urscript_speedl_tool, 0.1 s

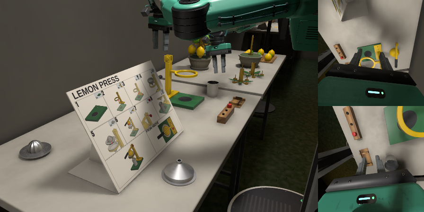R 290 337 1250, 11 96 -25, -78 24 57, 28. L 7 209 1143, -1 100 1, -62 -1 78, 54. Base. Camera 500, 0 39 92, 100 0 0

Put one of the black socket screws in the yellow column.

speedl(in_tool([0.088, -0.081, 0.067, 0.15, -0.03, 1.42]), a=5) # right
rq_move(191) # right
speedl(in_tool([0.187, -0.199, -0.046, 0.03, 0.03, 1.05]), a=5) # left
rq_move(130) # left
set_base([0.000, 0.000, 0.00])
